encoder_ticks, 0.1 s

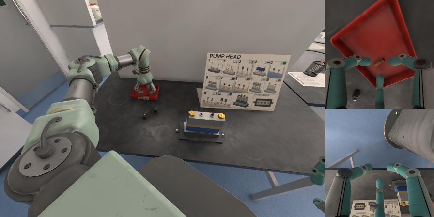R joints 94 45 -60 133 -121 145 126, 326 -203 1032, 0 0 -100, 0 100 0, 41, tips 0 -29 146, 24 14 146, -24 14 146. L joints 86 62 -89 72 -123 104 8, 522 503 847, 0 0 -100, 86 51 0, 45, tips 0 31 133, 26 -15 133, -26 -15 133. Torso joints 295. Base. Head 37 46. Camera 90 50 1331, 56 42 -72, 60 -80 0
3123,2565,1371,3566,669,3700,3482,41,0,-29,146,24,14,146,-24,14,146,3022,2749,1031,2867,644,3229,2141,45,0,31,133,26,-15,133,-26,-15,133,295,0,0,2048,2466,2570

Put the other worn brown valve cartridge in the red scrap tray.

3123,2565,1371,3566,669,3700,3482,41,0,-29,146,25,14,147,-25,14,147,3036,2750,1028,2871,640,3245,2136,44,0,31,133,26,-15,133,-27,-15,133,295,0,0,2048,2465,2569
